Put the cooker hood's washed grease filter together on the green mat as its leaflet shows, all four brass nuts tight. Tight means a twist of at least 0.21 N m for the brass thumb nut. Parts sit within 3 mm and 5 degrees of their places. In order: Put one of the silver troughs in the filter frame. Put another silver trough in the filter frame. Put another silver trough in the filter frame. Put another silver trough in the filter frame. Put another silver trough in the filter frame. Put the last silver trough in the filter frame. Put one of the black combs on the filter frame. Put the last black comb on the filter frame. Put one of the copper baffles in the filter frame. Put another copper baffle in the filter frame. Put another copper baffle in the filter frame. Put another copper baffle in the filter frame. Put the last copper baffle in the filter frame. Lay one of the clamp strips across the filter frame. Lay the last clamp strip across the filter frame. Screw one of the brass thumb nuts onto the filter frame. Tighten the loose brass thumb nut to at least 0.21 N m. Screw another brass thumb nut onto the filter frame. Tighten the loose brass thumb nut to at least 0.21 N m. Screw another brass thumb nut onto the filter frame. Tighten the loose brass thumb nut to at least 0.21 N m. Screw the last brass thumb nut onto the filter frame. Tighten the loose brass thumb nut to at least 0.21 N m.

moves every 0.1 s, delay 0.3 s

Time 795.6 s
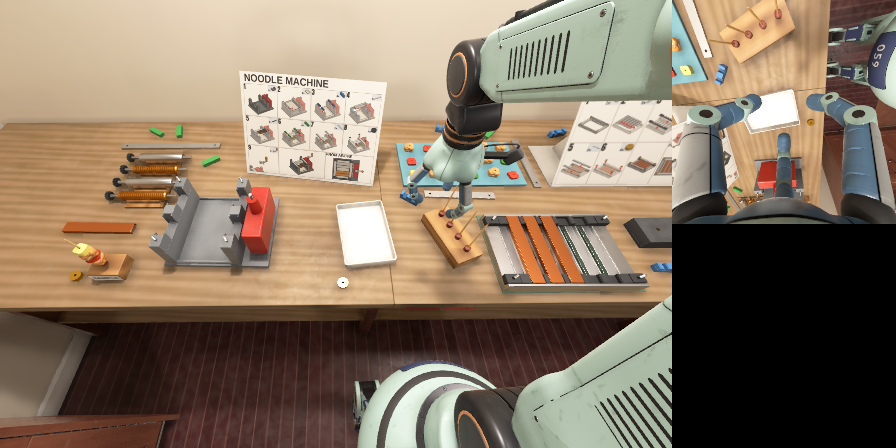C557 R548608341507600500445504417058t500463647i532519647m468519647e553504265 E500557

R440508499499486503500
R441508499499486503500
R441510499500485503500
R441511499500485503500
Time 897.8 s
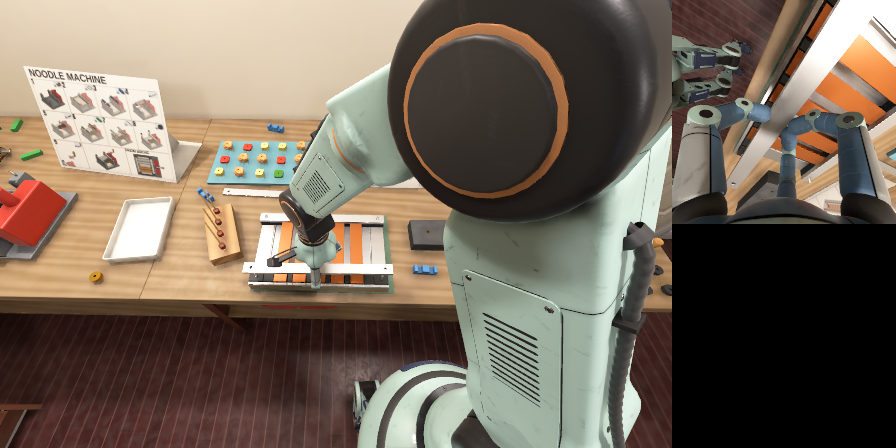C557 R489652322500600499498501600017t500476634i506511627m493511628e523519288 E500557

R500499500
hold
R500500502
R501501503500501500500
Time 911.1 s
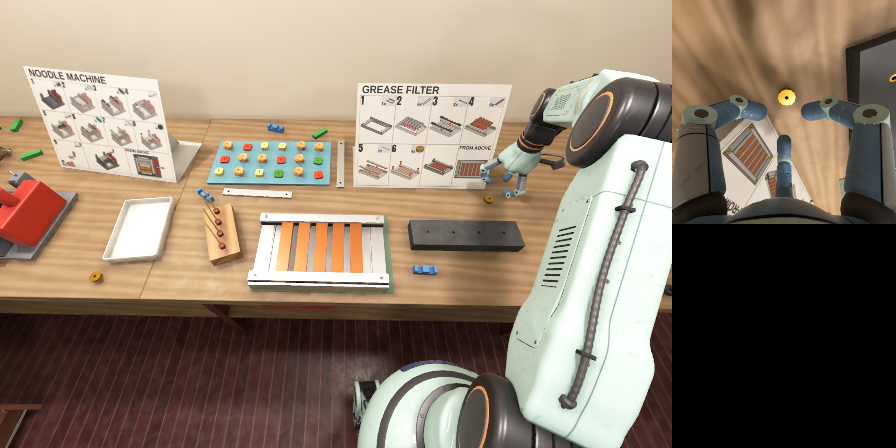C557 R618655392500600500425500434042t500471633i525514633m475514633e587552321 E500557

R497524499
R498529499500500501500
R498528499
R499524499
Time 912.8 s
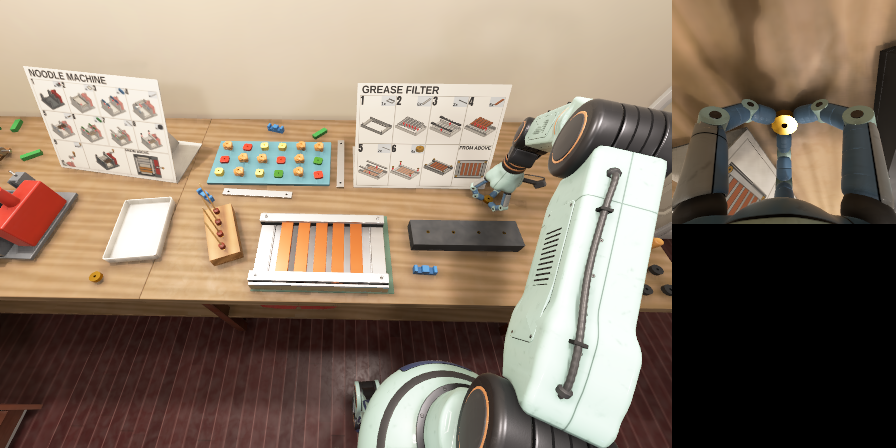C557 R617673391500600500425500434024t500481633i518510633m483510633e588561325 E500557

R500491500
R500487500
R500479500i492494495
R500471500
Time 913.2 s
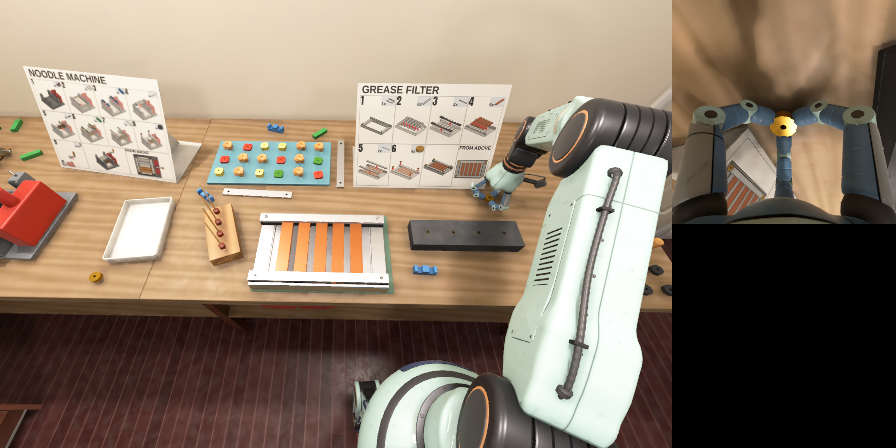C557 R617672391500600500425500434022t500481631i516509630m484509630e588560325 E500557

R500468500
R500470499
R501480500
hold
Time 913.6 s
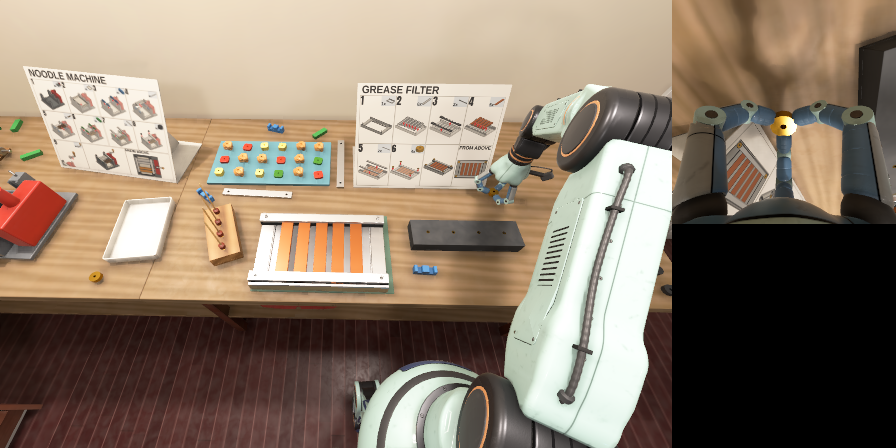C557 R617665391500600500425500434021t500481631i516509631m484509631e587555323 E500557

R500500500
hold
R498499499500499500500
R488498491500496500500
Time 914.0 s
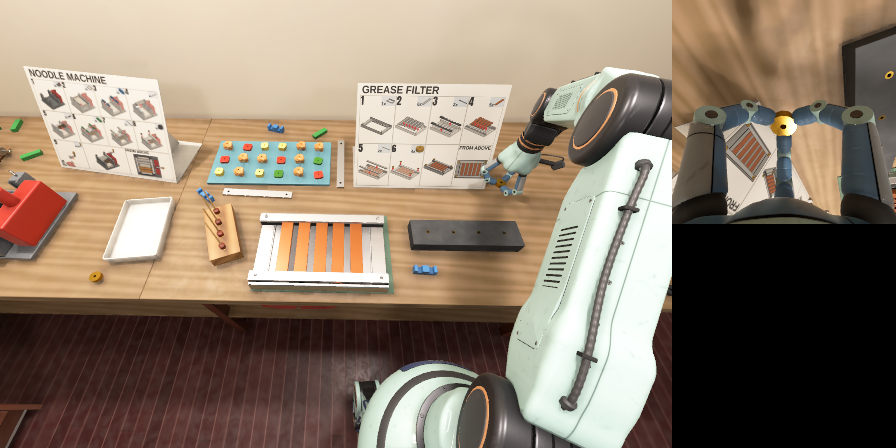C557 R617655391500600500425500434021t500481631i516509631m484509631e586551321 E500557

R476495482500493500500
R462491473500490500500t500507496i492494494m508494496
R453490466500487500500
R448490462499485500500
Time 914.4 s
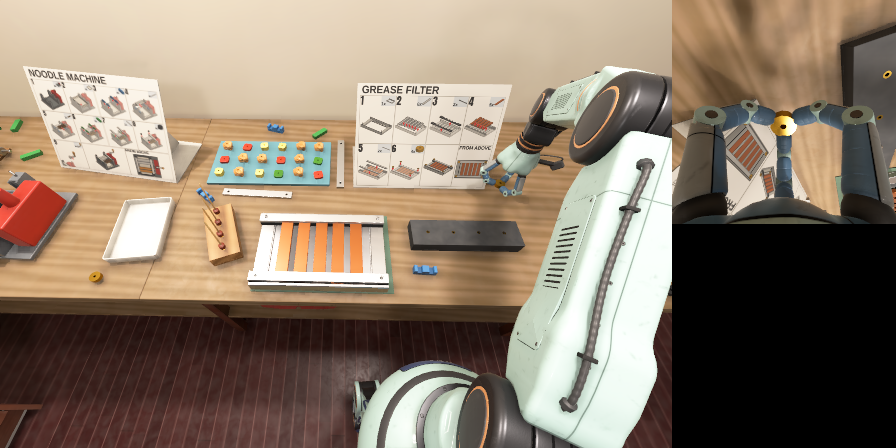C557 R616655390500600500426500433021t500481631i516509631m484509631e585548320 E500557

R448490462499485500500
R448491462499485500500
R449492462499485501500
R449493462499486501500
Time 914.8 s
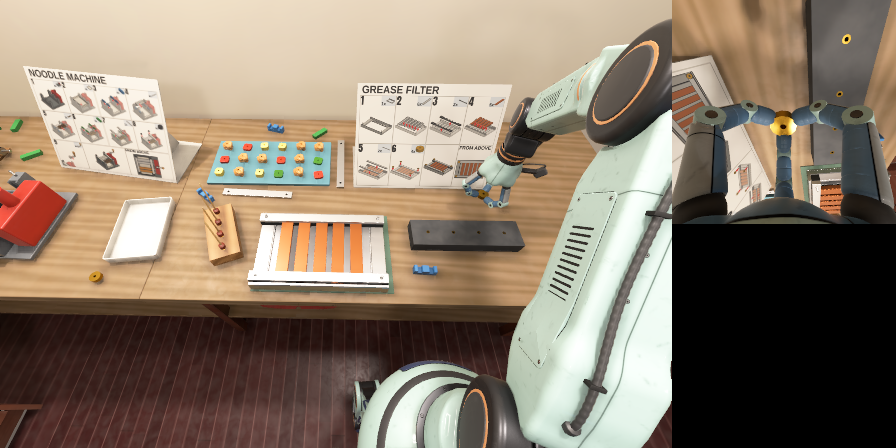C557 R597651375500600500440500420021t500481631i516509631m484509631e575533311 E500557

R448493462500487501500
R448494462500487501500
R449496462499485500500i493493495m507493494
R449498463499484500500
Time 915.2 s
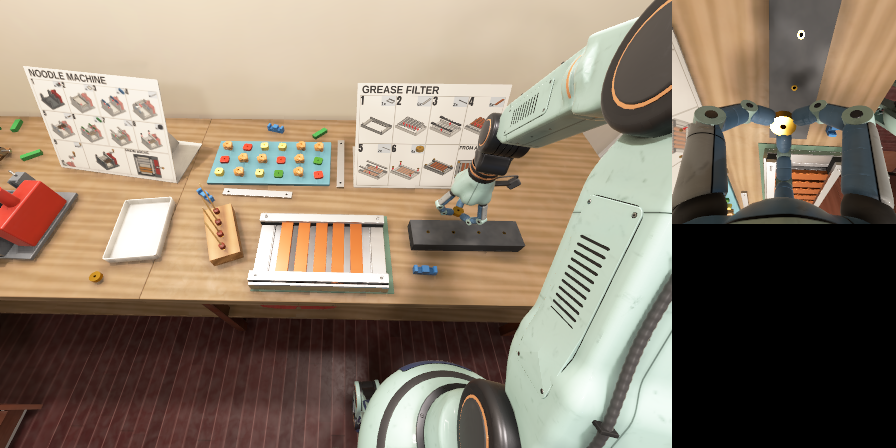C557 R575647358500600500459500409021t500481631i516509631m484509632e564521300 E500557

R448499463499483501500
R448501462499484501500
R449503463499485501500
R452508466499486501500
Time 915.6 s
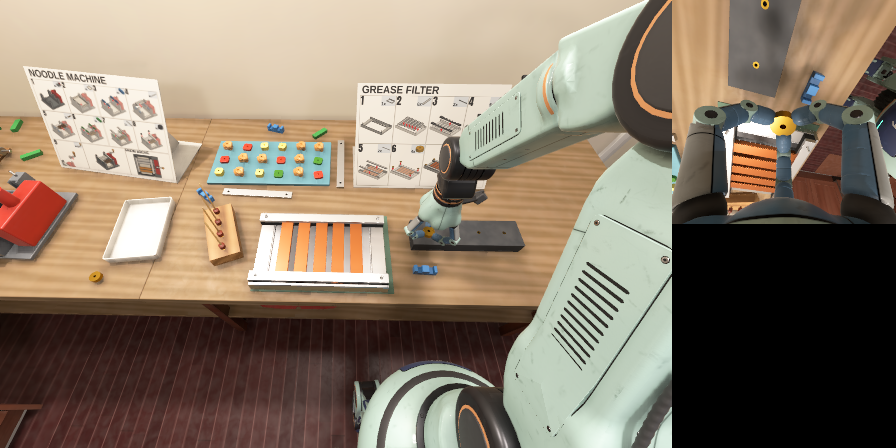C557 R553646341501600501480501402021t500481632i516508631m484509631e554513288 E500557

R459514470499487501500
R475521482499491501500
R491524494499495501500
R498517499
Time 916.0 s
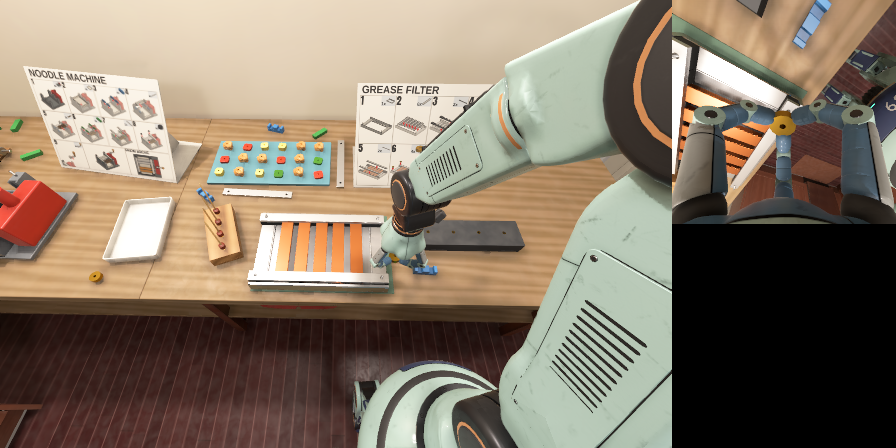C557 R531647324501600500503500400021t500480632i517508631m484509631e546510281 E500557

R499506500500499501500
hold
R500500500
R501500501
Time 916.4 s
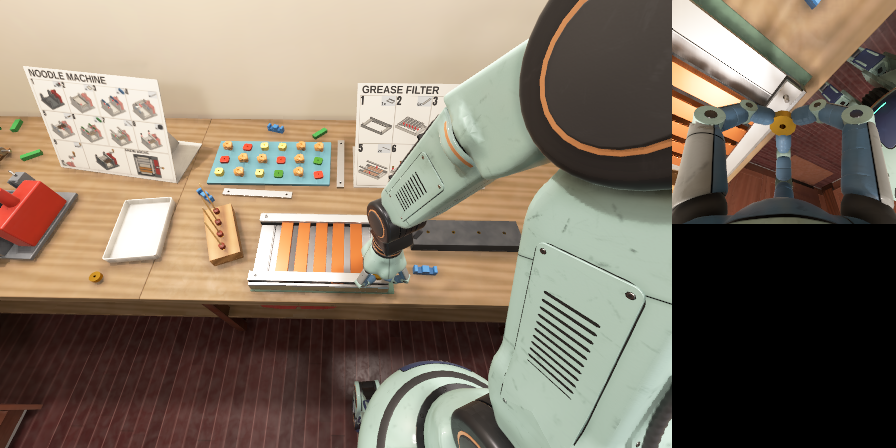C557 R525656318501600499513499401021t500480632i517508631m484509631e540514287 E500557

R503502502
R506504502
R508505502t500508495i493494496m506493496
R507504502
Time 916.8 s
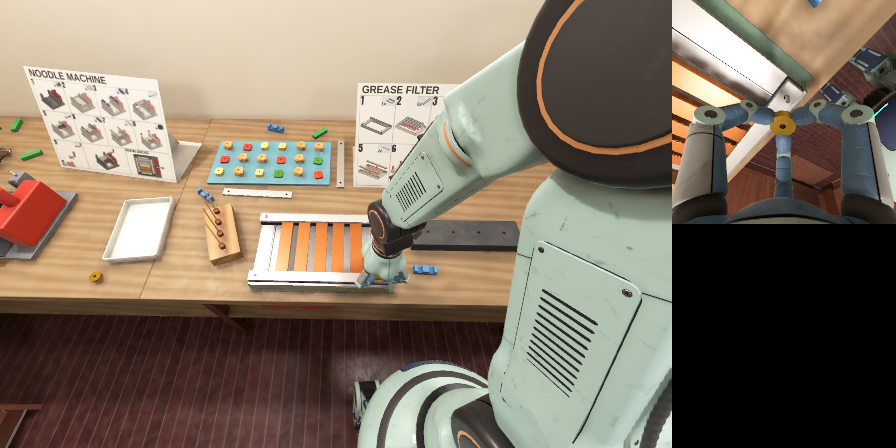C557 R525656319500600500513500401021t500480632i517508631m484509631e540514287 E500557

R504504501
R502503501
R500503500
R500503500
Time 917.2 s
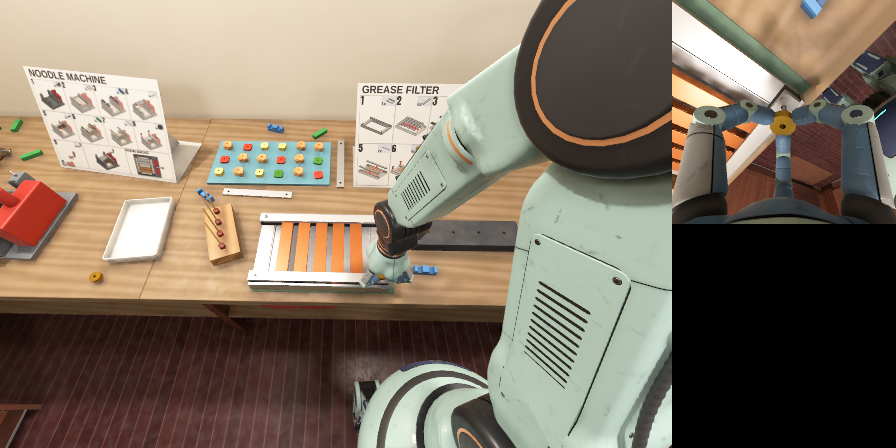C557 R528658320500600499513499401021t500480632i516508631m484508631e541515289 E500557

R500504500
R500504500
hold
hold
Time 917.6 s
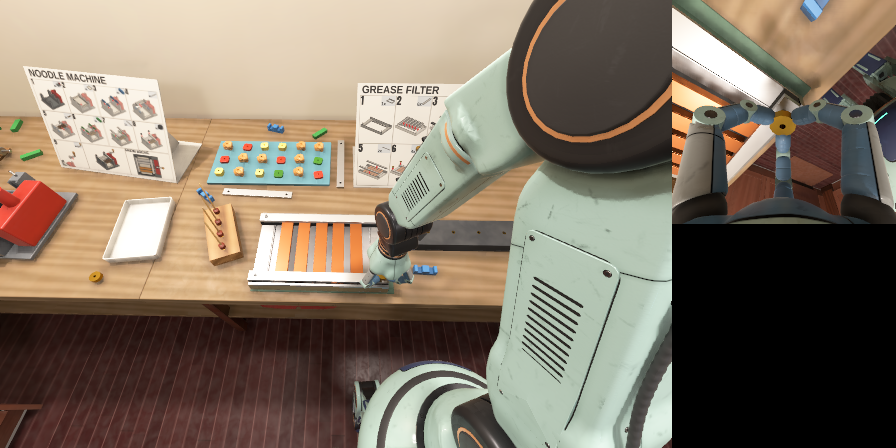C557 R528659320500600500513500401021t500480632i516508631m484508631e541516291 E500557

hold
R499503501
R499505502501504500500
R499503502501523500500
R499501502500544500500
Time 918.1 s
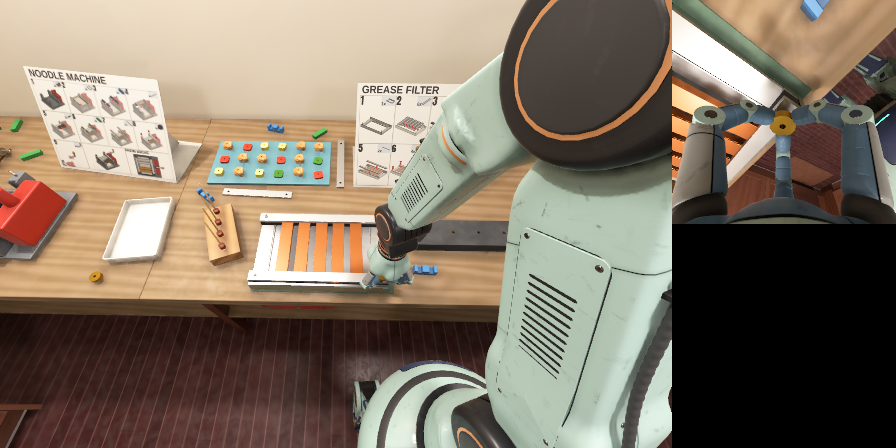C557 R528660320500600500513500401021t500480632i516508631m484508631e540516292 E500557

R499501502500553500500
R499501502500554500500
R499501501500556500500
R499501501500556500500
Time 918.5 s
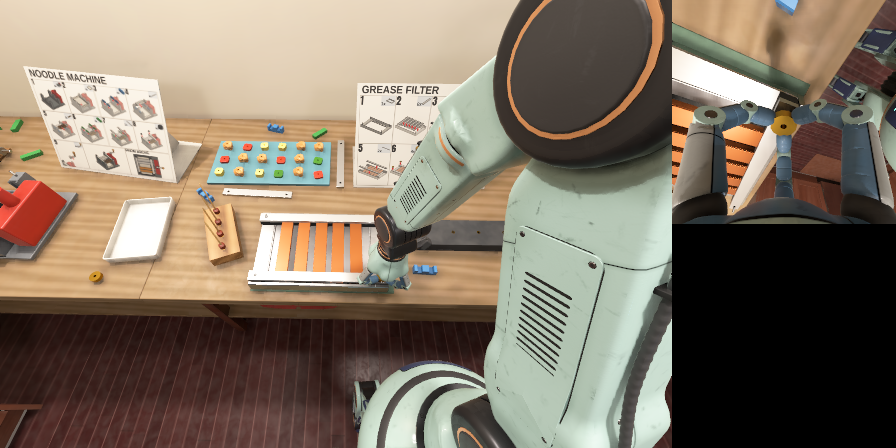C557 R528661320500600500480500402021t500481631i517508632m484509631e540517293 E500557

R499501501500555500500
R500501501500555500500
R500501501500555500500
R500501501499555500500m505492496
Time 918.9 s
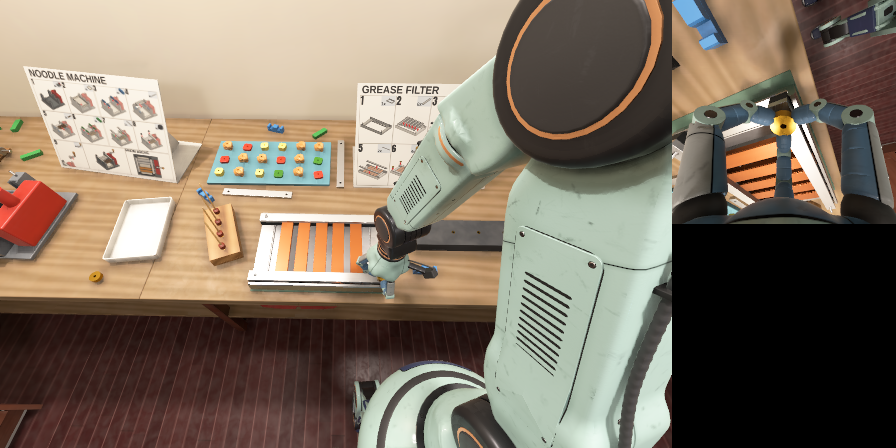C557 R528661320500600500415500448021t500481631i517508632m485509631e540517293 E500557

R500501500499555500500
R499501500500555500500
R499500500500554500500
R500500500500556500500
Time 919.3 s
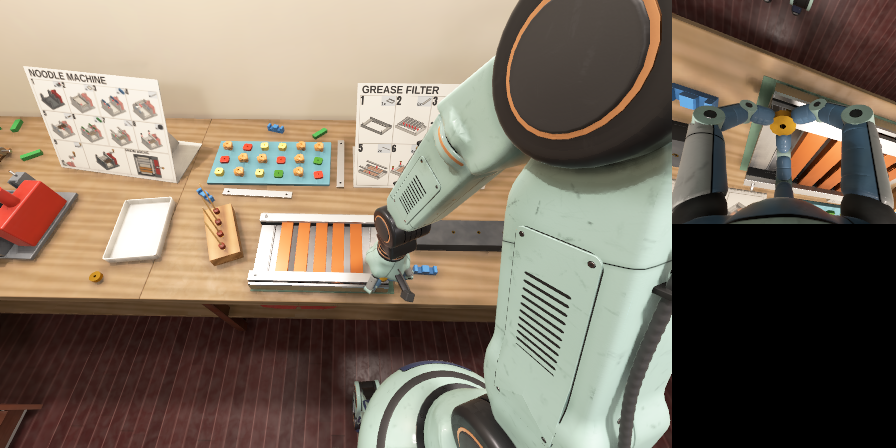C557 R528661320500600500404500527021t500480631i517508631m484508631e540517293 E500557

R500501500500556500500
R499501499500554500500
R499500499500555500500
R499500499500556500500
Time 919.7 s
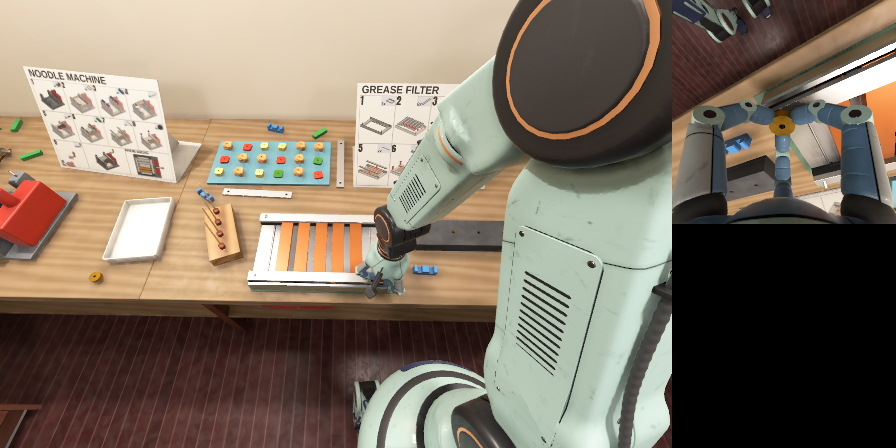C557 R528661320500600500446500584021t500480631i516508631m483507631e540517293 E500557

R499501499500555500500
R499501499500555500500
R498500500500555500500t500508495i495493495m508492494
R498500500500555500500
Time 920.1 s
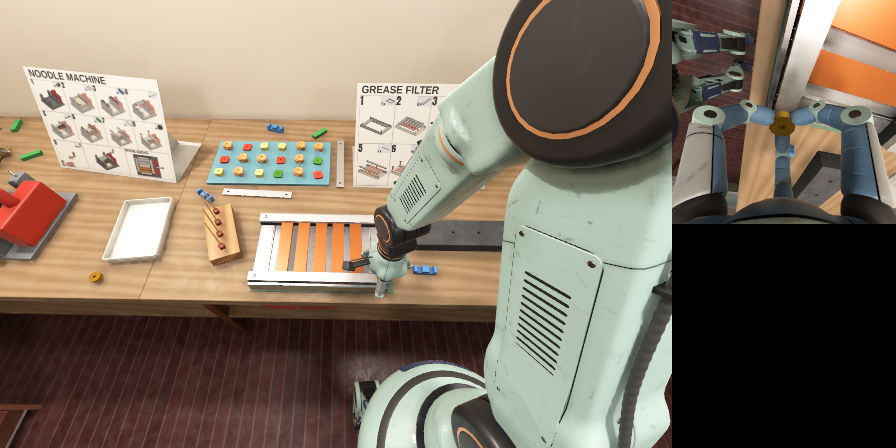C557 R528661320500600500534500594022t500480631i515508631m483508632e540517293 E500557

R498500500500555500500
R498500500500555500500
R498500500500554500500
R498500501500556499500
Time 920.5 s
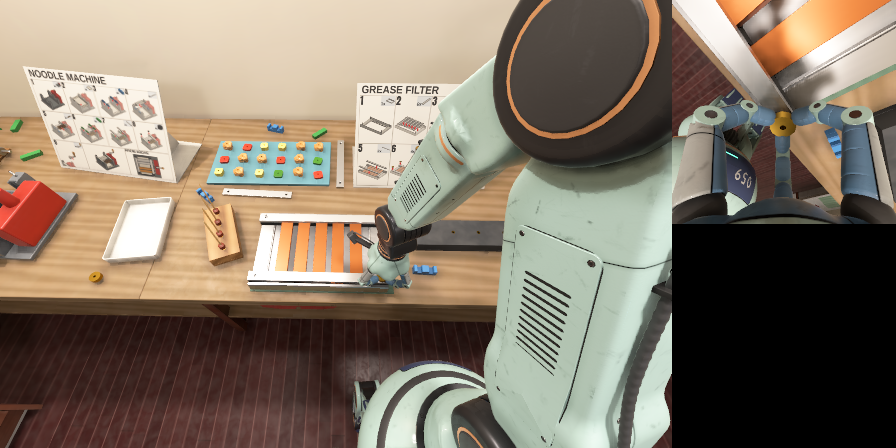C557 R528661320500600500592500539022t500481631i516509631m483508632e540517293 E500557

R498500501500555499500
R498500501500552500500
R498500501500532500500
R498500502500512500500
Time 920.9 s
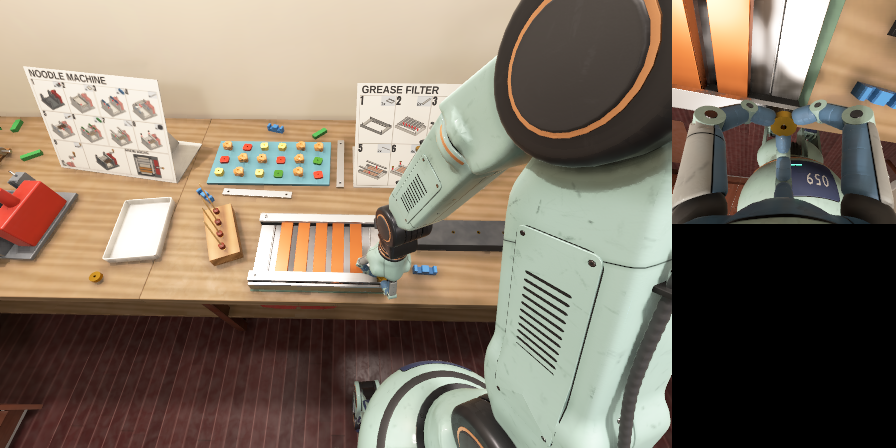C557 R528662320500600500591500459022t500481631i517509631m483509631e540517293 E500557

hold
hold
R498500502501496500500t500506497i494495496m505494496
R498500502501489500500t500502499i498498499m502498499
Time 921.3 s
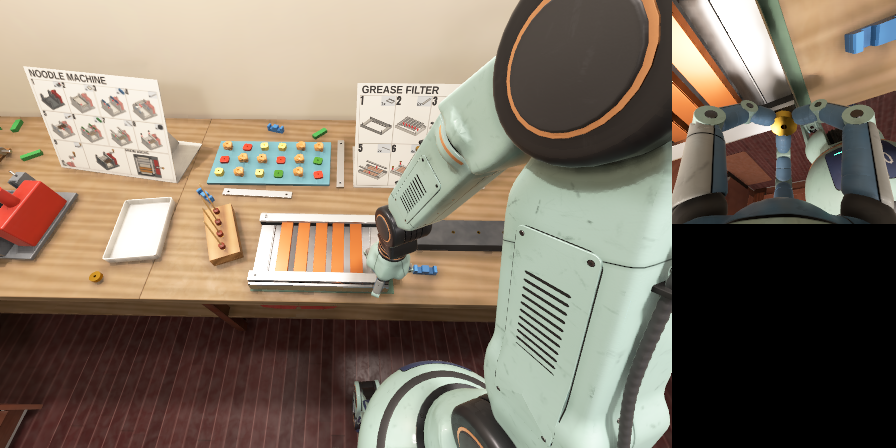C557 R528662320499600500561500421022t500481631i517509631m484509631e540517293 E500557

R498500502500471500500t500499500i501500500m499500500
R498500501500454500500t500497500i503501500m497501500
R499500501500446500500t500494500i504501500m496502500
R500500500500445500500t500494501i505502500m495503500
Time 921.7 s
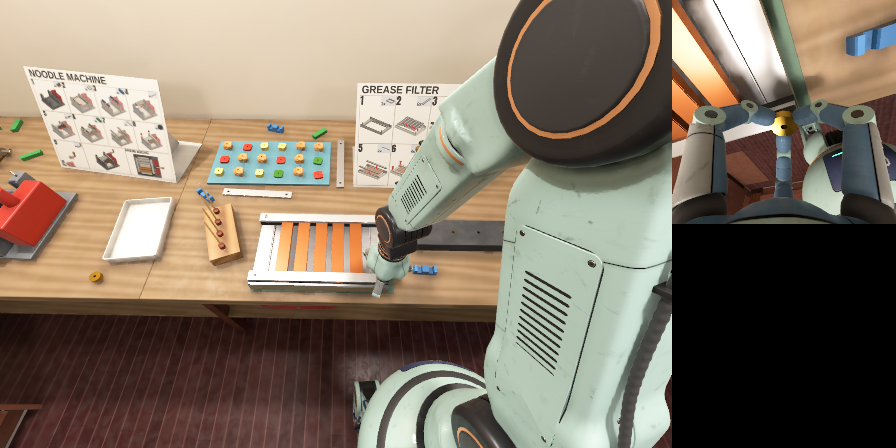C557 R528662320499600500566501425022t500481631i517510632m484509631e540517293 E500557

R500500500500446500500i503502500
R500500500500446500500t500498501i502502501m498502501
R500500500500446500500t500499501
R500500500500445500500
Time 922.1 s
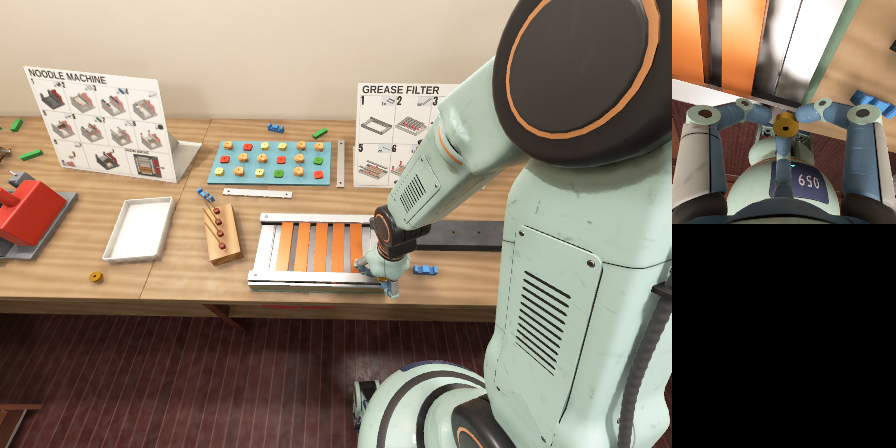C557 R528661320500600500598500479030t500477631i521511632m480511632e540517293 E500557

R500500500500446500500
R500500500500446500500
R500500500500445500500
R500500500500445500500
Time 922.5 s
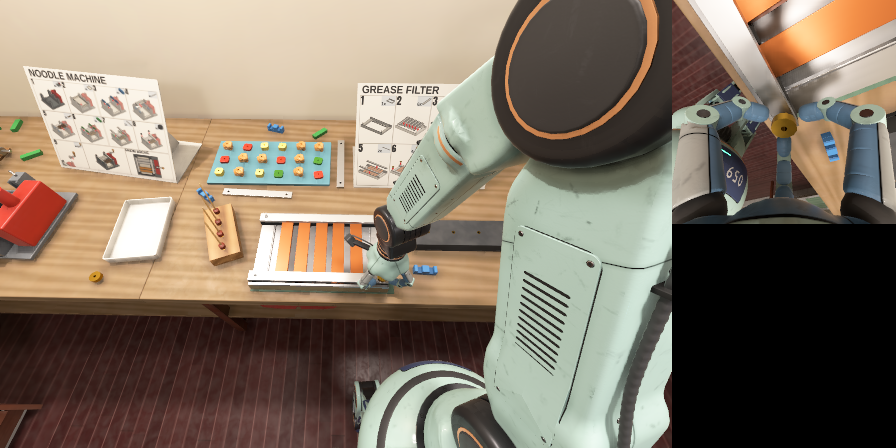C557 R528661320500600500576500565037t500474632i523513633m477513632e540517293 E500557

R500500500500446500500
R500500500500446500500
R500500500500446500500
R500500500500447500500
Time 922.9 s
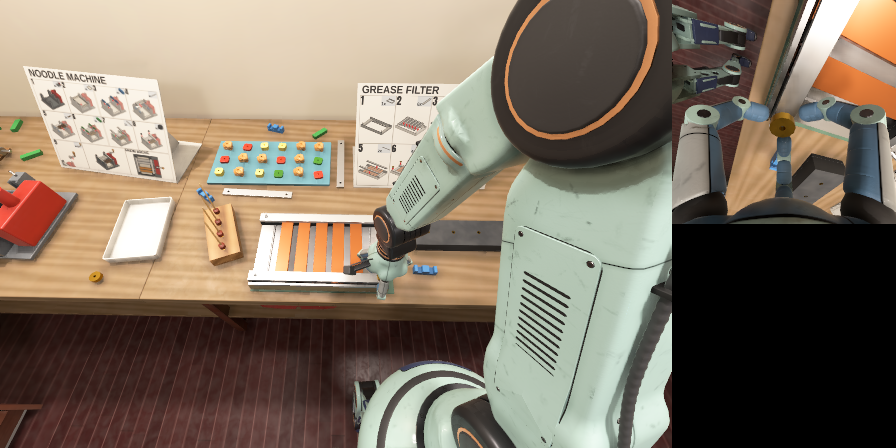C557 R528661320500600500514500599037t500473633i523513633m477513633e540517293 E500557

R500500500500447500500
R500500500500446500500
R500500500500446500500
R500500500500446500500
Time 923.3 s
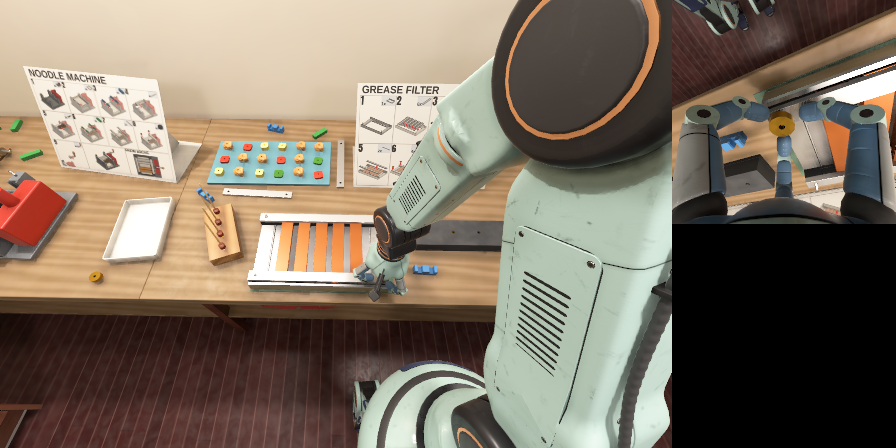C557 R528661320500600500430500572037t500473633i523513633m477513633e540517293 E500557

R500500500500446500500
R500500500500446500500
R500500500500445500500
R500500500500447500500
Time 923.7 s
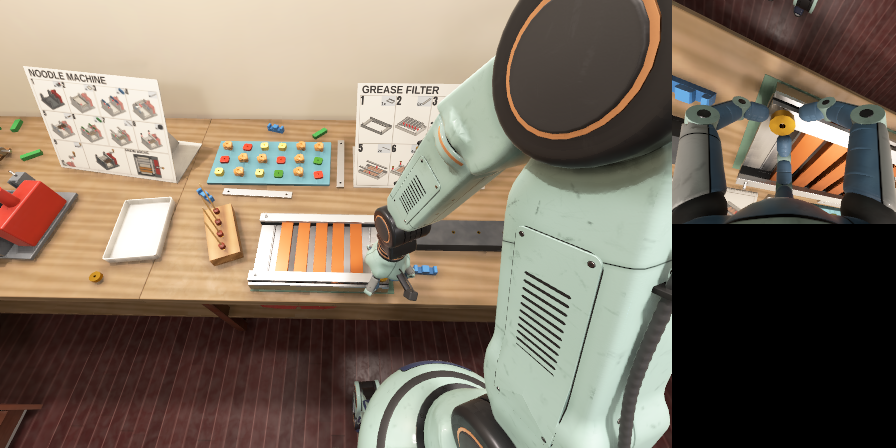C557 R528661320500600500400499509037t500473633i523513633m477513633e540517293 E500557

R500500500500446500500
R500500500500446500500
R500500500500446500500
R500500500500449500500
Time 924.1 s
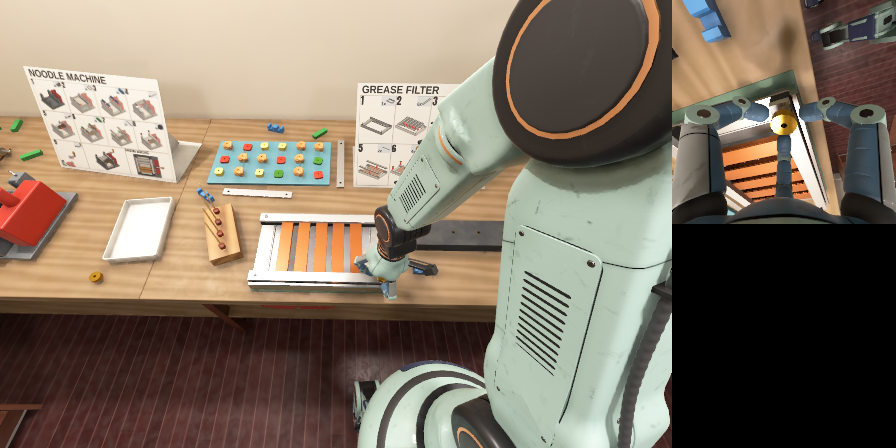C557 R528661320499600500432500426037t500473633i523513633m477513633e540517293 E500557

R500500500500469500500
R500500500500489500500
hold
hold
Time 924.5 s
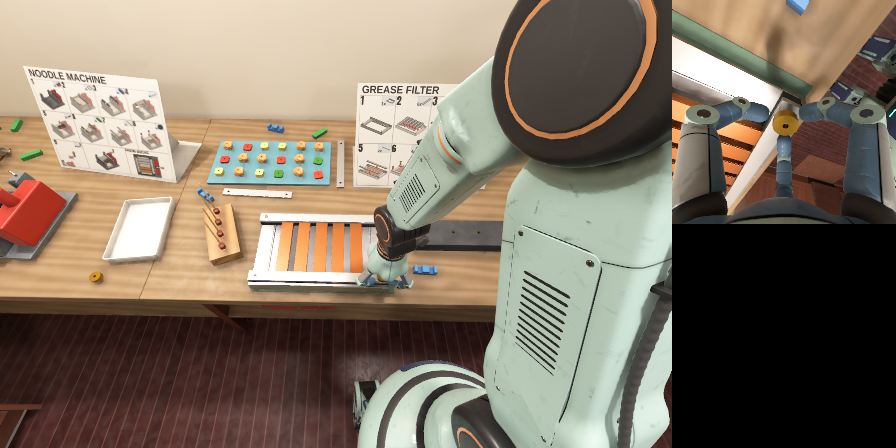C557 R528661320500600500506500400037t500473633i523513633m477513633e540517293 E500557

R501500500t500506500i495498500m504497500
R501500499
Ri495497500m504497500
R500499500500504500500t500503500i496497500m504498500
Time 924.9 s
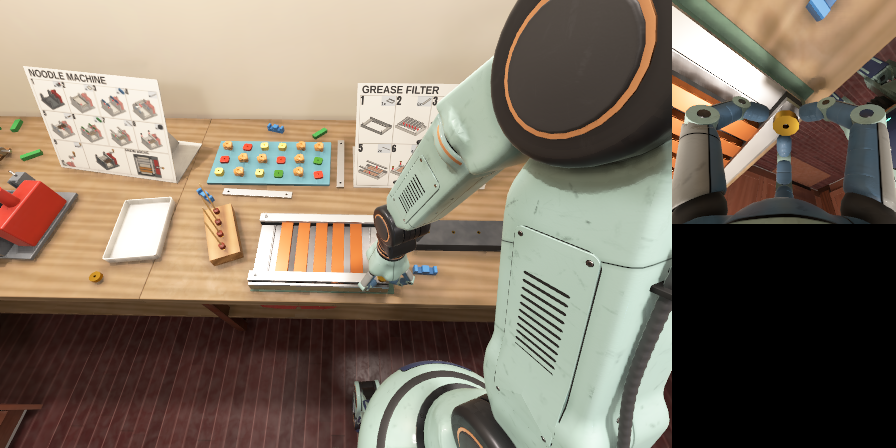C557 R528661320500600500515500401037t500474633i523513633m477513633e540517293 E500557

R500500500500523500500i500499500
R500500500500543500500t500501498i495497497m504498498
R500500500500553500500t500507495i487493491m511493492
R500500500500555500500t500513491i480489485m518489485
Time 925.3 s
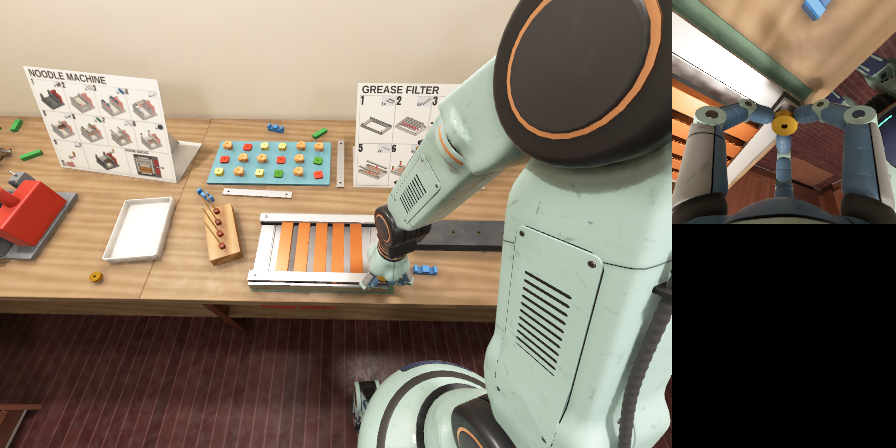C557 R528661320500600500509500400025t500480633i519511633m482510633e540517293 E500557

R500500500500556500500t500515489i478488481m520488482
R500499500500554499500t500514490i479489483m519489484
R500499500500555499500t500513492i481490486m517491487
R500498499500556500500t500511493i482491487m516492488
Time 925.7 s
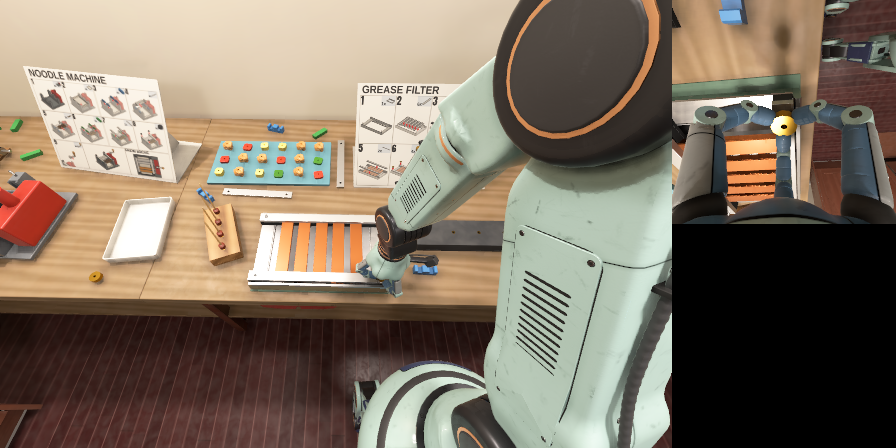C557 R528662320499600500436500423020t500481631i516509631m485508631e540517293 E500557

R500498499500555500500t500510494i484491489m515493490
R500499499500554500500t500509494i485492489m514494490
R499499499500555500500i486492490m513494491
R499499499500556500500t500508495i487493491m512495492
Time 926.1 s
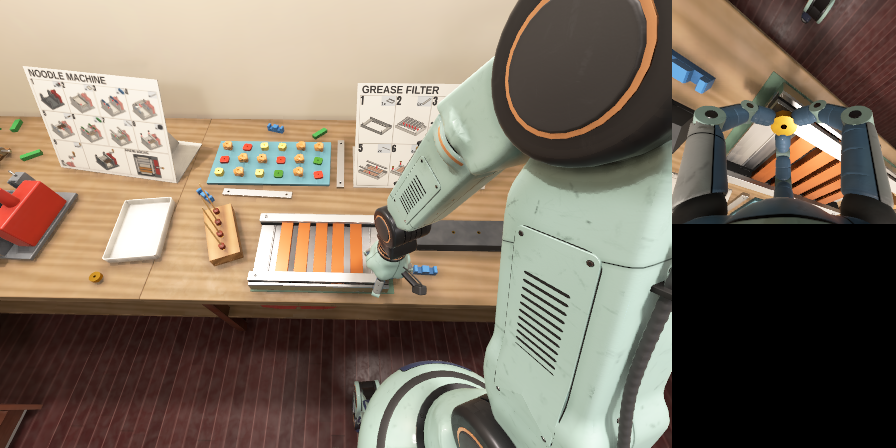C557 R528662320500600500401500485020t500481631i516509631m485507631e540517293 E500557

R499499499500555500500i488493492
R499499499500555500500
R499499499500554500500
R499499499500556500500
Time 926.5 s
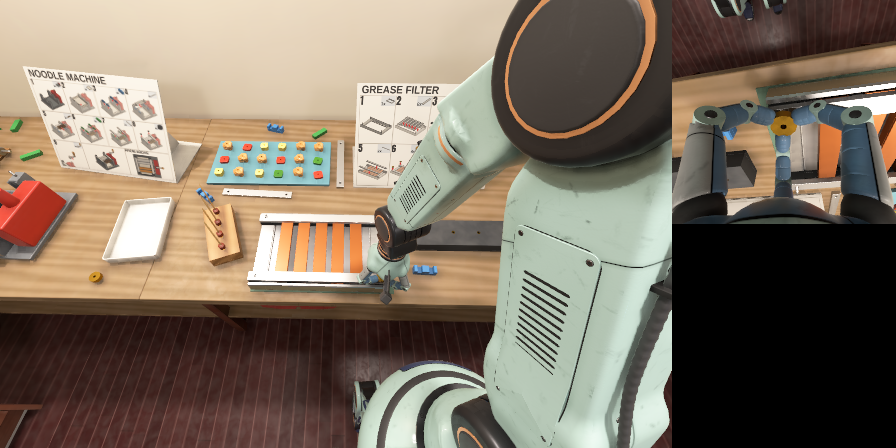C557 R528662320500600500429500571021t500481631i516509631m484508631e540517293 E500557

R499499499500556500500
R498499499500555500500
R498499500500555499500
R499499500500555499500
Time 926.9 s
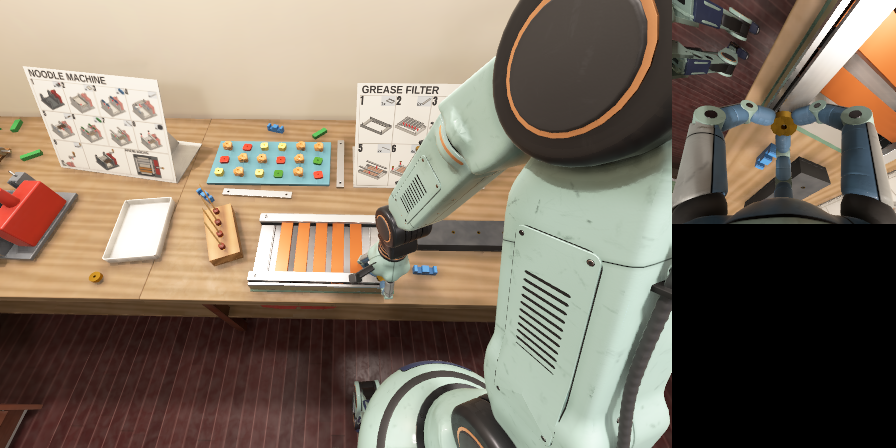C557 R528662320499600500503500600021t500481631i516509632m484508631e540517293 E500557

R498499500500555500500
R498499500500556500500
R499499500500555500500
R499499501500554500500
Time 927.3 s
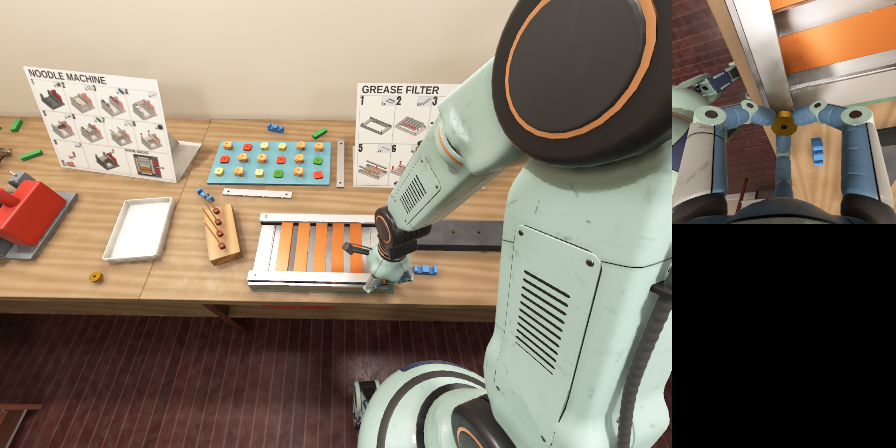C557 R528662320500600500576500565021t500481631i516509632m484509631e540517293 E500557

R499499501500555499500
R499499501500554499500
R499499501500555500500
R499499501500551500500
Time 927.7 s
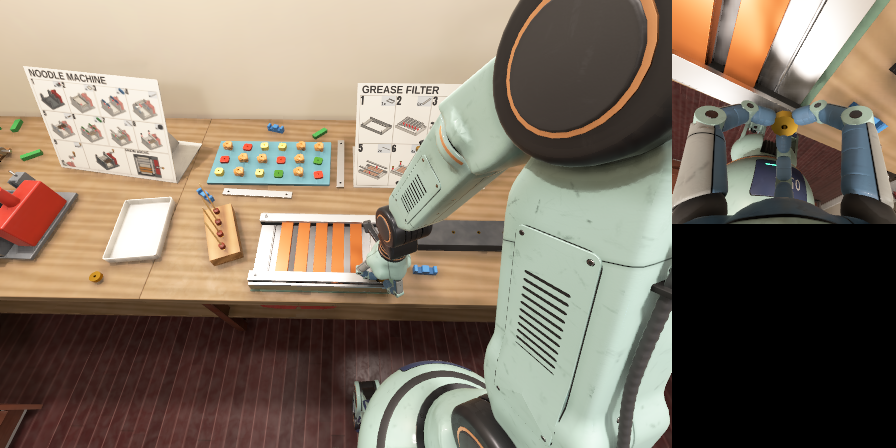C557 R528662320499600500599501488021t500481631i516509632m484509631e540517293 E500557

R499498500500532500500
R500499500500511500500
R500499501
Rt500505497i490494493m509495494
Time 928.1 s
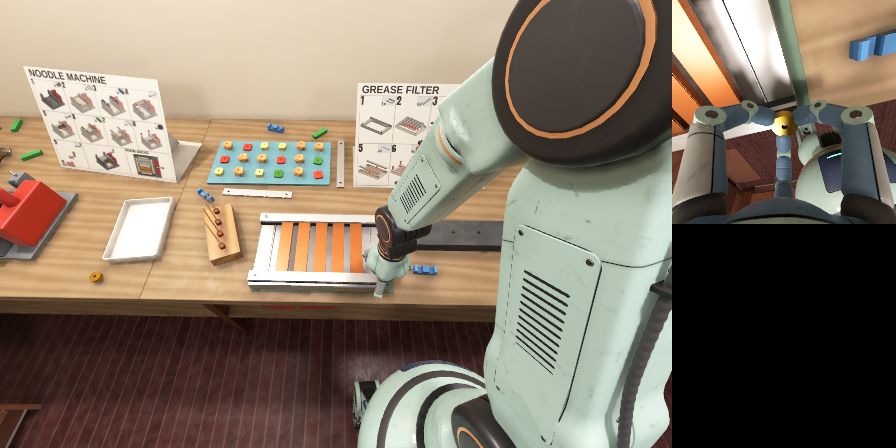C557 R528662320500600500564500423021t500482631i517509632m485509631e540517293 E500557

Rt500502498i494496496m505497497
R500499500501496500500t500501499i498499499m502499499
R500499500501489500500t500499500i501500500m499500500
R499499501500472500500t500498500i502501500m498502500
R500499500500455500500t500495500i504502500m497503500
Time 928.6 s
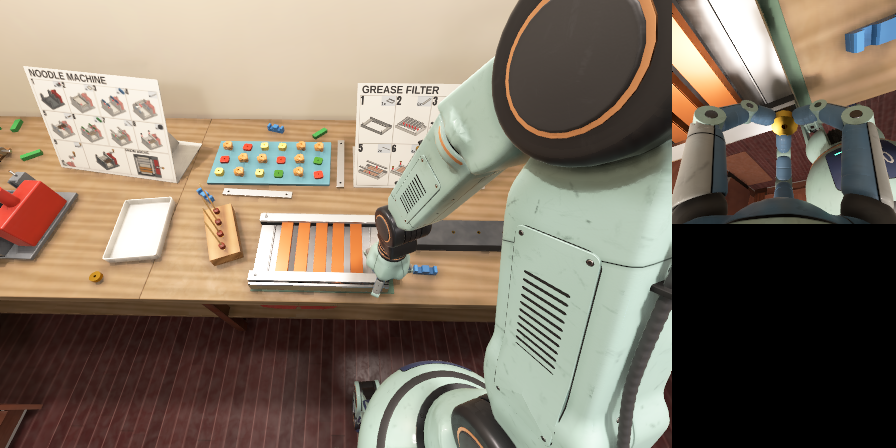C557 R528662320500600500561500421022t500481631i517509632m484509631e540517293 E500557

R500500500500447500500t500494501i505503500m495504500
R500500500500445500500i505502499m495503500
R500500500500447500500i502501500
R500500500500446500500m499501500
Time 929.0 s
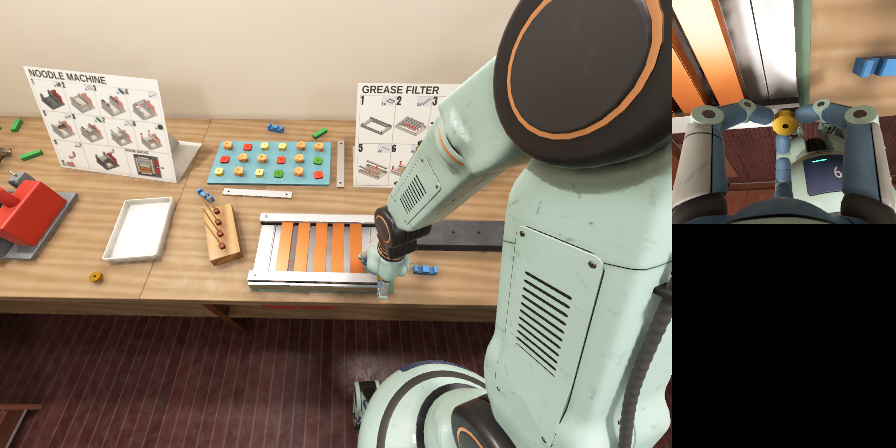C557 R528661320500600500581500442027t500479631i519511633m482510632e540517293 E500557

R500500500500445500500
R500500500500445500500
R500500500500446500500
R500500500500445500500
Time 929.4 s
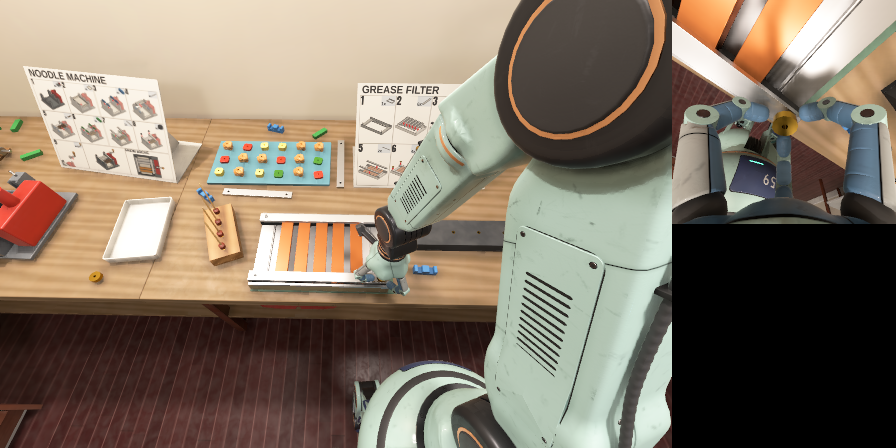C557 R528661320500600500596500529037t500474632i523513632m477513632e540517293 E500557

R500500500500446500500
R500500500500447500500
R500500500500445500500
R500500500500446500500
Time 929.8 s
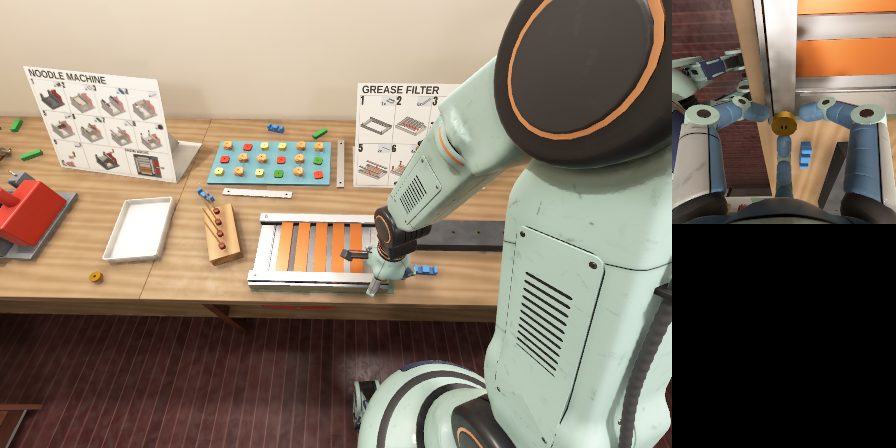C557 R528661320500600500552500585037t500474632i523513633m477513632e540517293 E500557

R500500500500446500500
R500500500500447500500
R500500500500446500500
R500500500500447500500
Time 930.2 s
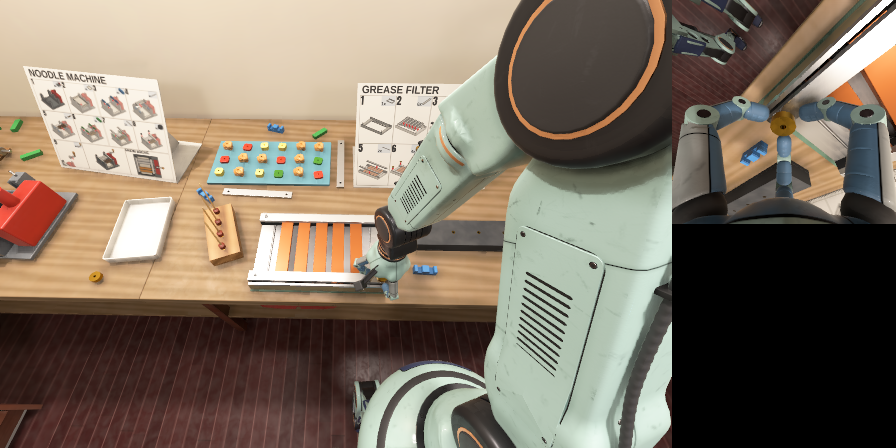C557 R528661320500600500464499593037t500474632i523513633m477513632e540517293 E500557

R500500500500445500500
R500500500500446500500
R500500500500446500500
R500500500500446500500
